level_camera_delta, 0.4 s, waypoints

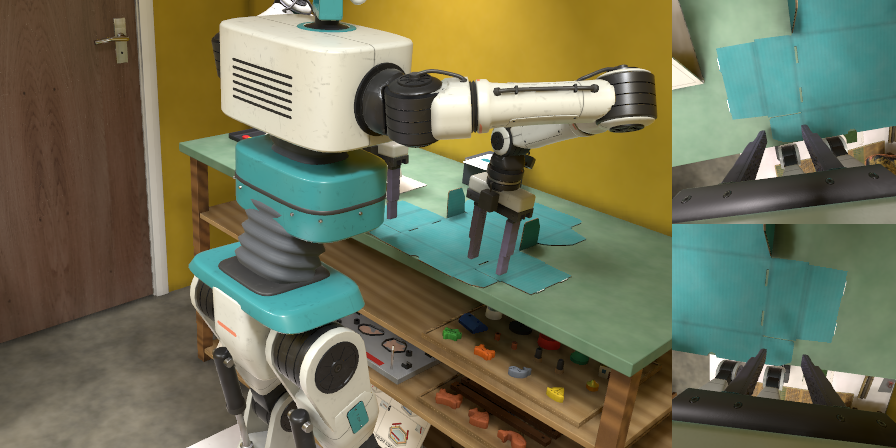R 332 670 1385, -5 100 5, 63 7 -77, 64. L 129 669 1632, 5 100 -5, 63 -7 -77, 64. Base. Camera 722, 2 40 92, 100 -4 0

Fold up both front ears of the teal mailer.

R498513502500500500500 L499513501500500500500 B500500500
